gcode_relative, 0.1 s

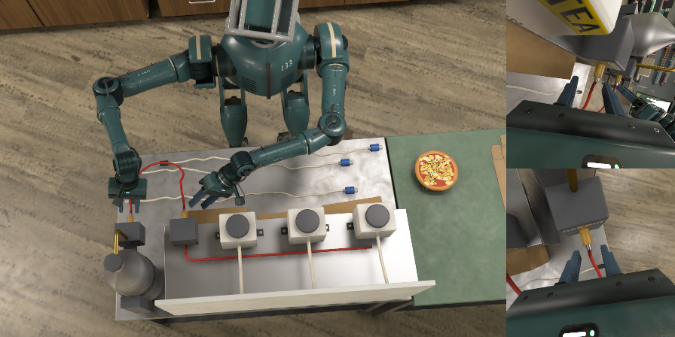R 518 -479 239, 37 -19 -91, -8 -98 17, 37. L 524 -262 229, 35 -72 -60, 5 -62 78, 44. Base. Camera 1005 -98 1804, -35 1 -94, 10 100 -2

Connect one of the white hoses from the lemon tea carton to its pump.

T1 G91 G1 X-13.3 Y-3.1 Z-0.1 A0.2 B-0.3 C-3.1 S37.4
T2 G91 G1 X-10.2 Y20.1 Z1.6 A1.5 B0.7 C2.6 S44.4
